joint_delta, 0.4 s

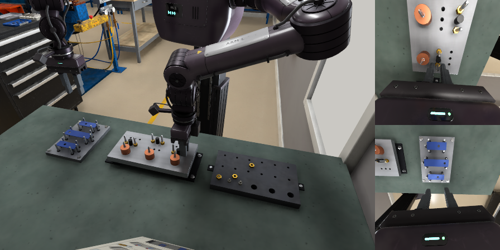R joints 120 62 -129 120 -73 5 124, 403 -283 183, 0 0 -100, 34 -94 0, 34. L joints 85 38 -112 113 -68 -14 87, 372 133 65, 0 0 -100, -97 -23 0, 16. Torso joints 835. Base. Camera 824 395 571, -69 -38 -61, -49 87 0

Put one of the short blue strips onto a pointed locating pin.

L504502503505495503503500 B500500500
